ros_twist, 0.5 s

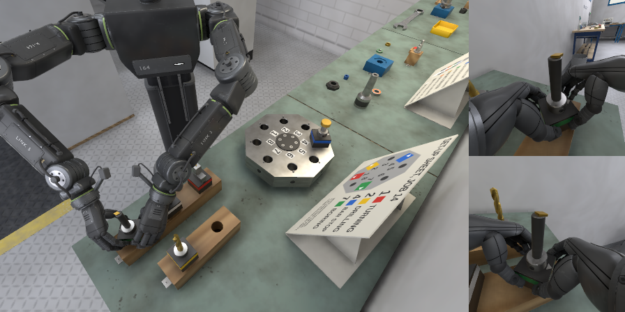R 637 -157 82, 7 55 -83, 99 -15 -1, 46, tips 12 10 104, 18 68 105, 3 68 105, -11 65 102, -24 64 92. L 639 -126 82, -9 -55 -83, -99 16 0, 46, tips 13 -12 105, 18 -70 105, 3 -70 105, -10 -67 103, -23 -71 93. Base. Camera 957 52 720, -62 15 -77, 23 97 1

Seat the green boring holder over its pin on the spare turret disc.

right_twist: {linear: {x: 0.000, y: -0.001, z: 0.045}, angular: {x: 0.00, y: -0.01, z: 0.00}}
right_gripper: {position: 0.031}
right_thumb: {thumb_x: 0.000, thumb_y: 0.000, thumb_z: 0.000}
right_index: {index_x: 0.000, index_y: 0.000, index_z: 0.000}
right_middle: {middle_x: 0.000, middle_y: 0.000, middle_z: 0.000}
right_ring: {ring_x: 0.000, ring_y: 0.000, ring_z: 0.000}
right_little: {little_x: 0.000, little_y: 0.000, little_z: 0.000}
left_twist: {linear: {x: 0.001, y: -0.001, z: 0.046}, angular: {x: 0.00, y: 0.00, z: 0.00}}
left_gripper: {position: 0.031}
left_thumb: {thumb_x: 0.000, thumb_y: -0.002, thumb_z: -0.001}
left_index: {index_x: 0.000, index_y: 0.002, index_z: -0.001}
left_middle: {middle_x: 0.000, middle_y: 0.002, middle_z: 0.000}
left_ring: {ring_x: -0.001, ring_y: 0.011, ring_z: -0.002}
left_little: {little_x: 0.000, little_y: 0.000, little_z: 0.000}
cmd_vel: {linear: {x: 0.000, y: 0.000}, angular: {z: 0.000}}
